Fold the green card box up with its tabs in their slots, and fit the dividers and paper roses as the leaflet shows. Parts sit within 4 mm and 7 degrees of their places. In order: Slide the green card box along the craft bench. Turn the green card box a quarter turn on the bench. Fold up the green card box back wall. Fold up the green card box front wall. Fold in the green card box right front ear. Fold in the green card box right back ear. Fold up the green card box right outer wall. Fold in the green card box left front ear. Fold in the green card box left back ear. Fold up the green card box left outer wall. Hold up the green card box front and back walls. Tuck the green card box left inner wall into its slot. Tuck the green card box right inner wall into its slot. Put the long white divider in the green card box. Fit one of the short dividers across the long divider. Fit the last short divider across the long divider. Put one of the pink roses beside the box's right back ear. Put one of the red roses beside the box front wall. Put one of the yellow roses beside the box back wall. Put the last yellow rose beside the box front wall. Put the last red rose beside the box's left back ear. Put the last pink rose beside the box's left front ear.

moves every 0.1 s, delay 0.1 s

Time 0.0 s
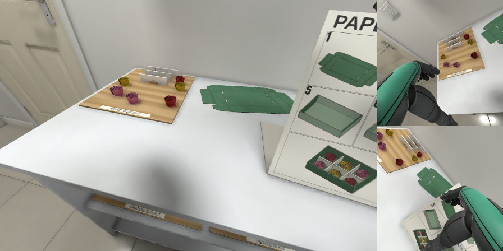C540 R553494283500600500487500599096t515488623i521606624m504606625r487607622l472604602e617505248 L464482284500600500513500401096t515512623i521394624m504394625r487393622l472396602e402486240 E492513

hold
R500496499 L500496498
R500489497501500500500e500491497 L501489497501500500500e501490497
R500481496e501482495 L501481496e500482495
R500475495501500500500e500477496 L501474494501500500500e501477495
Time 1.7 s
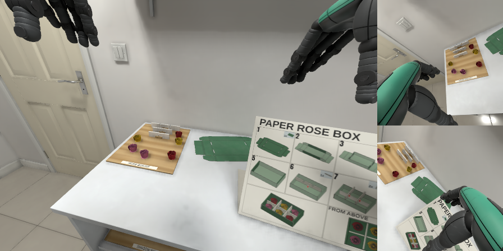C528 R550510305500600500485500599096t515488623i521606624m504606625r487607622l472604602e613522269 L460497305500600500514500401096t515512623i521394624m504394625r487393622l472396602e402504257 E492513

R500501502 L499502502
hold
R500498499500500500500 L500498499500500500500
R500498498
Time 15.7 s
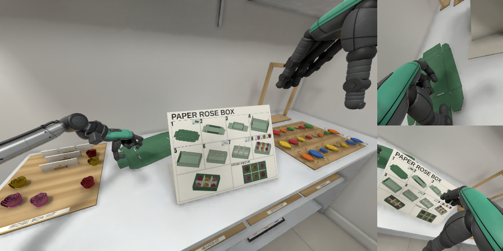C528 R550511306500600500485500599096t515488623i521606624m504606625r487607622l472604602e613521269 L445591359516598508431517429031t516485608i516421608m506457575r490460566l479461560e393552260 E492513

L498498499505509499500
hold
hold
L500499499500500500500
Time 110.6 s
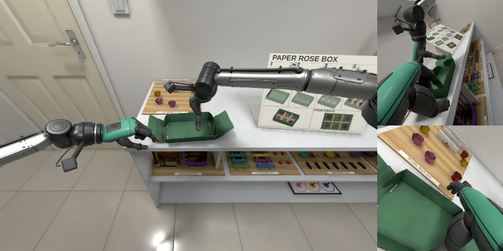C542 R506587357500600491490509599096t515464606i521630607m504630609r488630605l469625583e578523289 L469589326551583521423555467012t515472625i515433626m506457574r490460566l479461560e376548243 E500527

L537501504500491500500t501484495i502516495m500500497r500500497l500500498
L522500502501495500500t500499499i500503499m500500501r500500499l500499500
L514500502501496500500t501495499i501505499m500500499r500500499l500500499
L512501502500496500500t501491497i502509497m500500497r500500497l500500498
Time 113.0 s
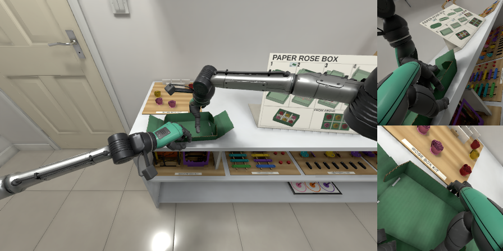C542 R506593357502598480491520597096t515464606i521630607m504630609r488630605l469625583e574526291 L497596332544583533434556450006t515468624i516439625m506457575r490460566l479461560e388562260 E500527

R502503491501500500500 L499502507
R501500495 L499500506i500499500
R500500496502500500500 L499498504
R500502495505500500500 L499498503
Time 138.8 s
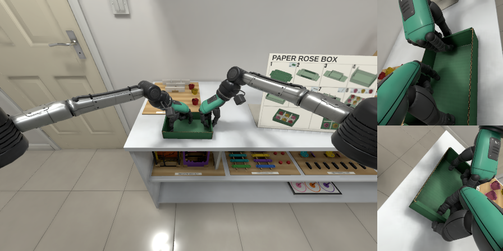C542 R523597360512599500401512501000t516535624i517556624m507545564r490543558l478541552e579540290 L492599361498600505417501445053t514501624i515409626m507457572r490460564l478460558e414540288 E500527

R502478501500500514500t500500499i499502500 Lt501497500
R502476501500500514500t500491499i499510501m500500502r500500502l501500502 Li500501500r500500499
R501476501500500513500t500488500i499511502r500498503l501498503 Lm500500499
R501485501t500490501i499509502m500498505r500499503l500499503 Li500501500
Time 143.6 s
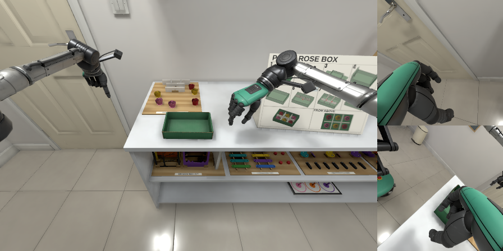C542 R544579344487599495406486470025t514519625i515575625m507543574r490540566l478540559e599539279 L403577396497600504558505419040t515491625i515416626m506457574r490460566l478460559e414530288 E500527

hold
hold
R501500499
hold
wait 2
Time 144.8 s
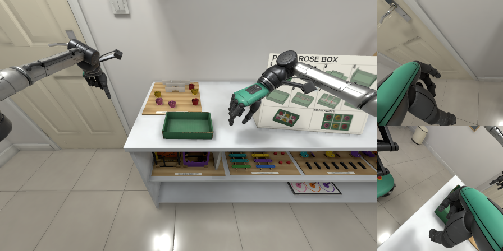C542 R545579344487599495406486470025t514519625i515575625m507543574r490540566l478540559e599539279 L403577396497600505558505419068t515504625i520401626m504442611r490460566l478460559e414530288 E500527

Li502497499m502476501
hold
hold
hold
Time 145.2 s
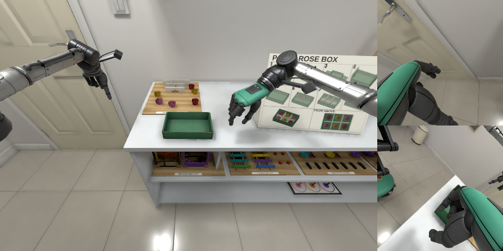C542 R545579344487599495406486470025t514519625i515575625m507543574r490540566l478540559e599539279 L403577396497600505558505419096t515512623i524394624m506397625r490460566l478460559e414530288 E500527

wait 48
L501500498t500492501i500507501m500503500
L503500495t500487501i500513501m500509500
L505500493t500484501i500515501m500512500
L505501492t500487500i500513500m500512500
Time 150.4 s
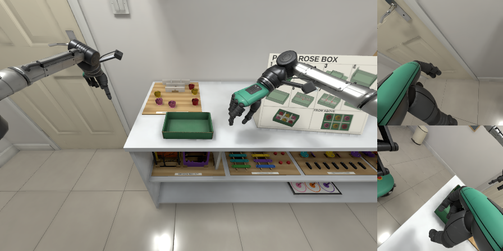C542 R545580343487599495406486470025t514519625i515575625m507543574r490540566l478540559e599539279 L404577395497600505558506419090t515505624i523402625m507398625r490460566l478460559e412530287 E500527

L504501495t500486500i500512500m500512500
L501500498t500486500i500512500m500512500
Lt500486500i500512500m500512500
Lt500489500i500512500m500512500
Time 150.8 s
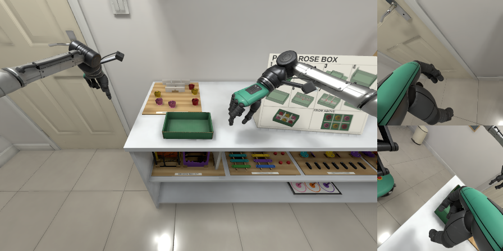C542 R545579344487599495406486470025t514519625i515575625m507543574r490540566l478540559e599539279 L406577393497600505558506419056t515487624i523419625m507414625r490460566l478460559e409529285 E500527

Lt500491500i500512500m500512500
Lt500493500i500505500m500512500
Lt500498500i500504500m500505500
Lt500498500m500505500
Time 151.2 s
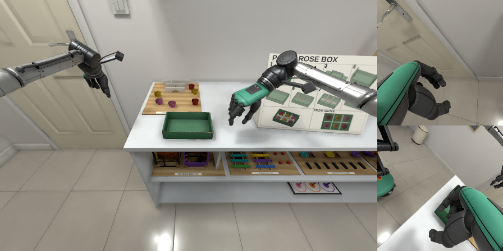C542 R545579344487599495406486470025t514519625i515575625m507543574r490540566l478540559e599539279 L406577393497600505558505419031t515475624i523432625m507427625r490460566l478460559e409529285 E500527

Lt500495499i500505499m500502499 B500501499
Lt500499500i500501500m500501500 B503506493
Li500499500m500501500 B507514482
B512525468
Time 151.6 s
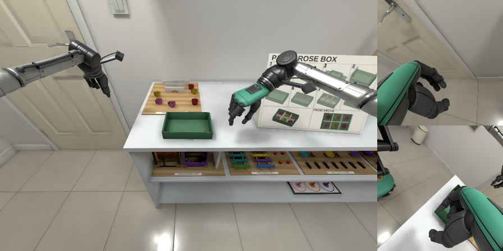C542 R544579344487599496406486470025t514519625i515575625m507543574r490540566l478540559e599539279 L405577393497600505558506419021t515471624i523436625m507434625r490460566l478460559e409529286 E500527

B517535456
B522542446
B526548438
B529553431
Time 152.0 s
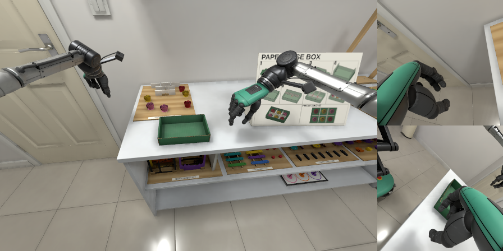C542 R545579344487599496406486470025t514519625i515575625m507543574r490540566l478540559e599539279 L406577393497600505558506419023t515472624i524434625m507434625r490460566l478460559e409529286 E500527

B530556427
B531557426
B530556427
B528553431
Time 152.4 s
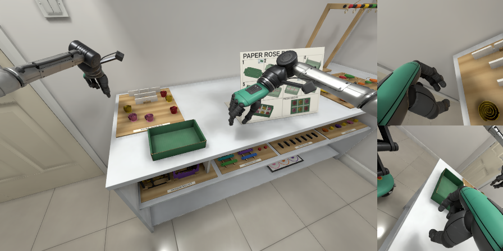C542 R545579344487599495406486470025t514519625i515575625m507543574r490540566l478540559e600539279 L406577393497600505558505419024t515472624i524434625m507434625r490460566l478460559e410529286 E500527

B525548438
B522542447
R501499499 B517533458
B512524470
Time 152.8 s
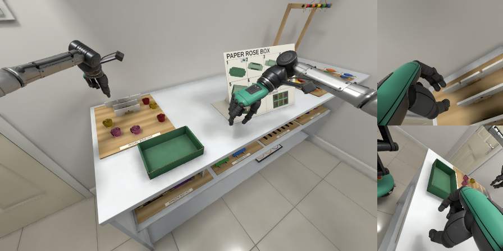C542 R545579343487599495406486470025t514519625i515575625m507543574r490540566l478540559e600539279 L406577393497600504558505419024t515472624i524434625m507434625r490460566l478460559e410529285 E500527

B506513483
hold
hold
hold
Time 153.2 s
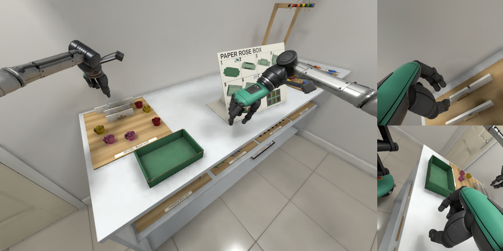C542 R545579343487599495406486470025t514519625i515575625m507543574r490540566l478540559e600539279 L406578393497600504558505419024t515472624i524434625m507434625r490460566l478460559e410529285 E500527

hold
hold
hold
hold
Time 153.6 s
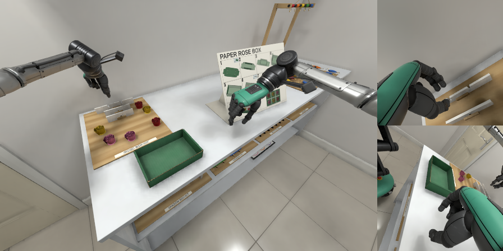C542 R545579343487599495406486470025t514519625i515575625m507543574r490540566l478540559e600539279 L406577393497600504558505419024t515472624i524434625m507434625r490460566l478460559e410529285 E500527

E501500
E516501
E542503
E569505
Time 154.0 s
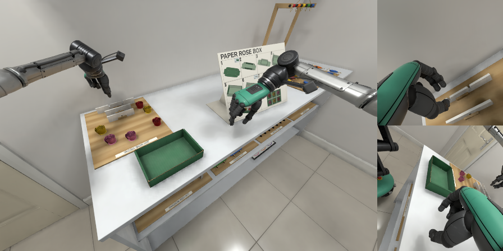C542 R546579343487599496405486471025t514519625i515575625m507543574r490540566l478540559e600539277 L408577394497600505557505418024t515472624i524434625m507434625r490460566l478460559e410529287 E501528

E582506
E572506
E546504
hold
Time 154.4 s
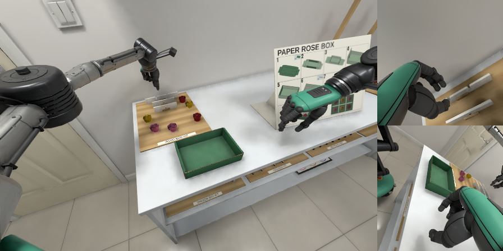C542 R578579324486599500401486500025t514519625i515575625m507543574r490540566l478540559e610539246 L461577414498600505530505405024t515472624i524434625m507434625r490460566l478460559e431529311 E519529

hold
hold
hold
hold
hold
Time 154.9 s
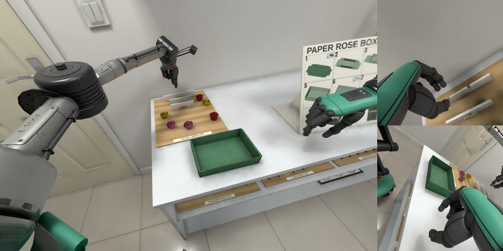C542 R585579318486599501401486507025t514519625i515575625m507543574r490540566l478540559e611539238 L475577416499600505523505403024t515472624i524434625m507434625r490460566l478460559e438529316 E523529

L503512506
L506525512500501500500
L506530510
L503527505
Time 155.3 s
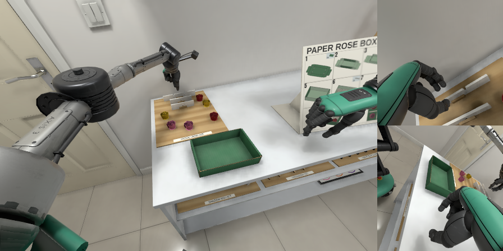C542 R585579318486599501401486507025t514519625i515575625m507543574r490540566l478540559e611539238 L476584420499600505522505403024t515472624i524434625m507434625r490460566l478460559e443532316 E523529

L501524502
L500521501
L500513500
hold
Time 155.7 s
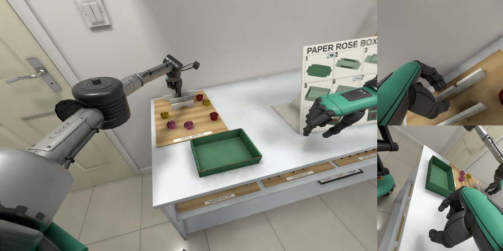C542 R585579318486599501401486507025t514519625i515575625m507543574r490540566l478540559e612539238 L477594421499600505522505403024t515472624i524434625m507434625r490460566l478460559e448538316 E523529

hold
hold
Lt500495500i500504500m500505500
hold
Li500505500m500505500
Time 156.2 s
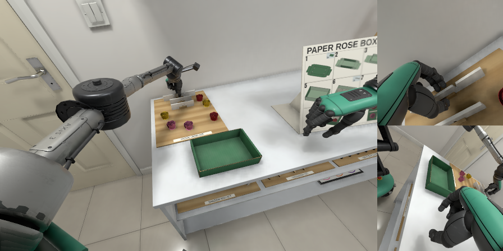C542 R585579318486599501401486507025t514519625i515575625m507543574r490540566l478540559e611539238 L477595421499600505522505403019t515470624i524436625m507437625r490460566l478460559e448539316 E523529

Lt500496500i500505500m500505500
Lt500496500i500505500m500505500
Lt500496500i500505500
Li500501500m500501500
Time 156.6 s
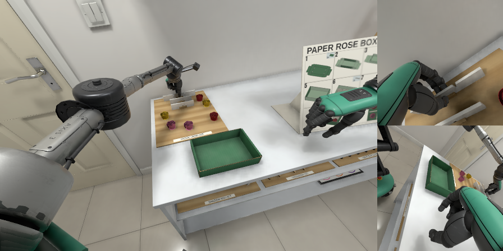C542 R585579318486599501401486507025t514519625i515575625m507543574r490540566l478540559e611539238 L477594421499600505522505403008t516465624i524442625m507443625r490460566l478460559e448539316 E523529

Lt500490497i499505498m499505498r500500499l501500499
Lt500498500i500501500m500501500r500500501l501501500
Lt500495498i500503499m500503499r500500499l500500499
Lt501491497i499505499m500505498r500500497l500500497
